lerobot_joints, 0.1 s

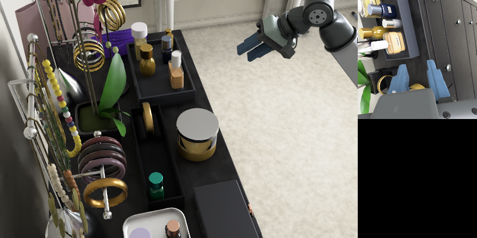R joints -60 135 188 212 1 -92 69, 435 683 1474, 32 59 -74, -3 -77 -64, 32. Camera -348 1059 2147, 65 -16 -74, -23 -97 1
{"j1.pos": -60.4, "j2.pos": 134.9, "j3.pos": 187.9, "j4.pos": 211.6, "j5.pos": 0.9, "j6.pos": -92.4, "j7.pos": 69.4, "grip.pos": 34}

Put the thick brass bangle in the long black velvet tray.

{"j1.pos": -63.6, "j2.pos": 135.5, "j3.pos": 193.5, "j4.pos": 216.9, "j5.pos": 1.2, "j6.pos": -91.0, "j7.pos": 62.5, "grip.pos": 34}
